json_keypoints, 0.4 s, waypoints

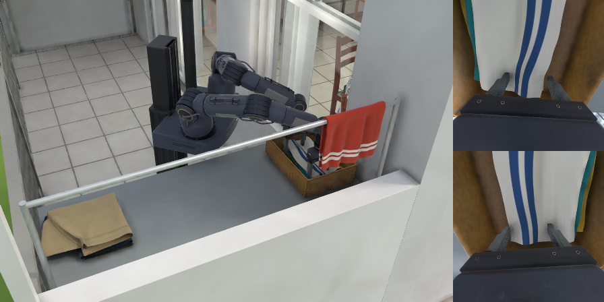R 614 -142 863, 0 0 -100, 71 70 0, 79. L 476 -1 864, 1 0 -100, -71 -71 0, 80. Base. Camera 756 -1735 2143, -27 75 -60, 94 33 0
{"right": {"points": [613.5, -142.1, 983.1, 578.5, -176.8, 862.9, 649.1, -106.7, 863.4]}, "left": {"points": [475.2, -0.3, 984.1, 440.6, -36.1, 864.0, 511.2, 34.9, 864.2]}, "base": [0.0, 0.0, 0.000]}

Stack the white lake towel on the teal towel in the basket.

{"right": {"points": [612.8, -142.4, 990.3, 579.7, -175.6, 870.0, 647.4, -108.3, 870.6]}, "left": {"points": [475.0, -1.4, 990.9, 441.6, -35.7, 870.8, 509.4, 32.5, 871.0]}}
